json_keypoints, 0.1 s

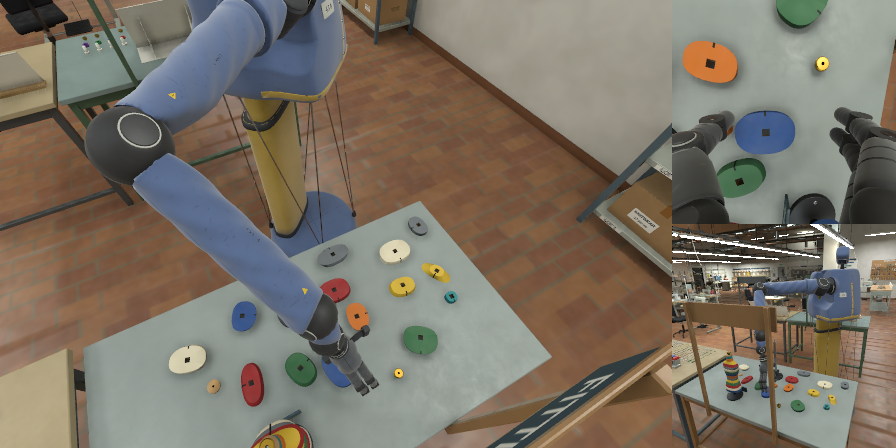R 457 -878 102, 25 11 -96, 70 -71 10, 132, tips 0 -78 176, 15 76 178, -15 76 178. Base. Camera 476 -1096 1076, -16 55 -82, 96 27 -1
{"arm": {"points": [427.1, -891.0, 218.1, 403.8, -824.6, 94.9, 509.5, -932.1, 110.1], "thumb": [0.0, -77.6, 176.4], "index": [15.2, 76.4, 178.3], "middle": [-15.2, 76.4, 178.3]}, "base": [0.0, 0.0, 0.000]}

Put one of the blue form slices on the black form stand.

{"arm": {"points": [435.1, -872.5, 224.0, 382.0, -836.3, 97.4, 499.1, -931.6, 112.0], "index": [15.2, 76.6, 178.2], "middle": [-15.2, 76.6, 178.2]}}
